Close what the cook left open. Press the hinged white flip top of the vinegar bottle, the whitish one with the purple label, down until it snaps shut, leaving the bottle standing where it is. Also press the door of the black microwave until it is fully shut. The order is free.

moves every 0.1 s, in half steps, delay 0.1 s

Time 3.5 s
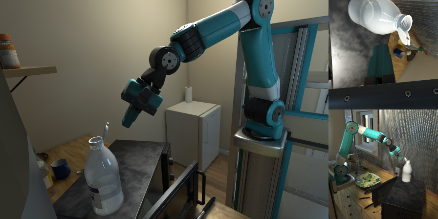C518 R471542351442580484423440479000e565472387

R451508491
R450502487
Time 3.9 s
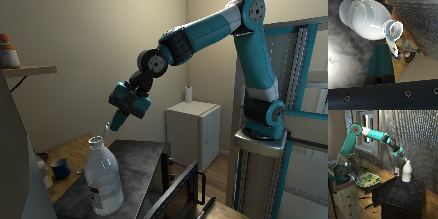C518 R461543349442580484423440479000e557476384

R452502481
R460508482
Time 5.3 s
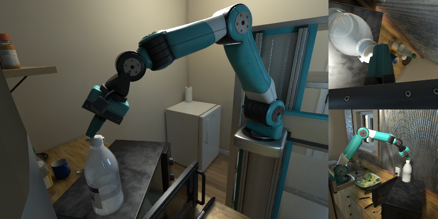C518 R453543345442580485422440480000e553479381

R601528522500514498500
R603542522502516496500
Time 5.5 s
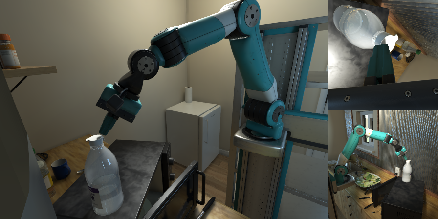C518 R463545347442580487421441483000e560475383

R603550522502518496500
R600558520500518496500
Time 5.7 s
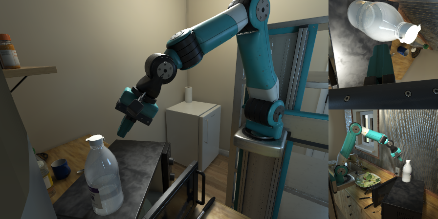C518 R473549349442581491420442488000e566472384

R596564521500518496500
R590570519499520494500
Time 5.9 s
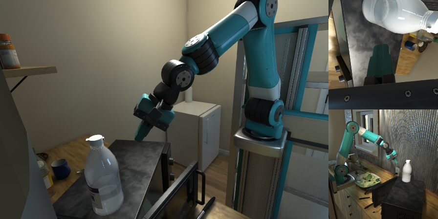C518 R484555351442582494419442493000e570471384

R590574519501520494500
R584580518502520496500
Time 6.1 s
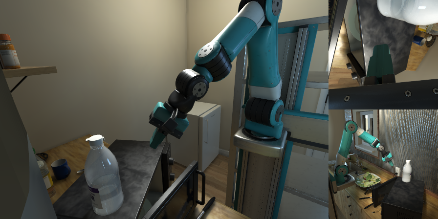C518 R495564353444583499417444500000e572471383

R580588516502520496500
R570590513500520496500
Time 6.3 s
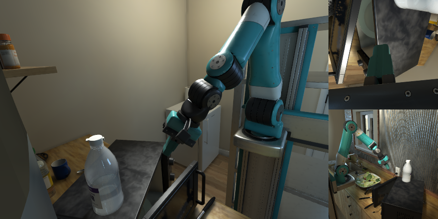C518 R504573355445583503417445506000e572472380

R562594514500518496500
R554604513500518496500
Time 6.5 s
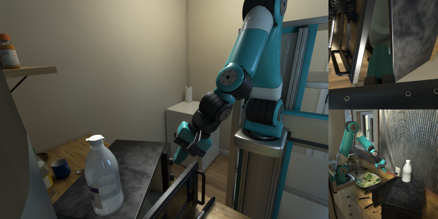C518 R510583357446584507417446512000e569474374

R543608510502516496500
R529602507500514496500
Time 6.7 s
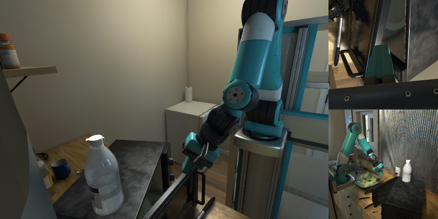C518 R514594358448585510417447517000e563479365

R519592506500512496500
R507574505500508498500
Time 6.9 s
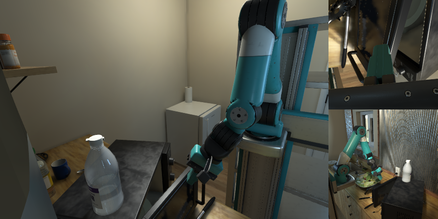C518 R516601358449585512417448520000e557486357

R500548504500504498500
R498524504
